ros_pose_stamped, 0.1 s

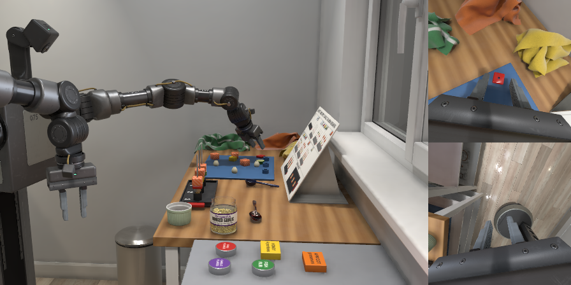R 400 -268 102, 0 0 -100, -71 -71 0, 32. L 634 772 69, 30 57 -76, 89 -46 0, 44. Base. Camera 1056 -1172 511, -30 93 -21, 95 31 0
right_pose: {position: {x: 0.3996, y: -0.2681, z: 0.1025}, orientation: {x: 0.924, y: -0.383, z: 0.000, w: 0.000}}
right_gripper: {position: 0.0322}
left_pose: {position: {x: 0.6337, y: 0.7722, z: 0.0692}, orientation: {x: -0.804, y: -0.486, z: -0.293, w: 0.179}}
left_gripper: {position: 0.0443}
base: {forward: 0.0000, left: 0.0000, turn_left: 0.000}

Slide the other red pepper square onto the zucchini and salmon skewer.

right_pose: {position: {x: 0.4000, y: -0.2680, z: 0.1022}, orientation: {x: 0.924, y: -0.383, z: 0.000, w: 0.001}}
left_pose: {position: {x: 0.6349, y: 0.7716, z: 0.0686}, orientation: {x: -0.804, y: -0.486, z: -0.293, w: 0.179}}
base: {forward: 0.0000, left: 0.0000, turn_left: -0.001}
